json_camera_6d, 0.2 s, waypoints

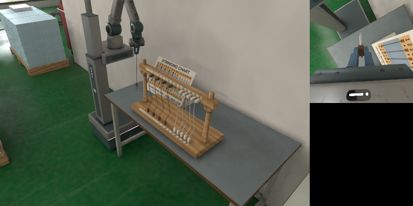R -145 -398 1758, -10 60 80, 96 -15 23, 13. Base. Camera 977, 0 -83 -55
{"arm": {"position": [-0.145, -0.398, 1.758], "rotation": [-0.256, -0.789, 0.559, 0.962, -0.148, 0.231], "gripper": 0.013}, "base": [0.000, 0.000, 0.000]}

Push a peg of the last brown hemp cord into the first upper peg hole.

{"arm": {"position": [-0.147, -0.390, 1.745], "rotation": [-0.246, -0.784, 0.569, 0.965, -0.141, 0.222], "gripper": 0.000}, "base": [0.000, 0.000, 0.000]}
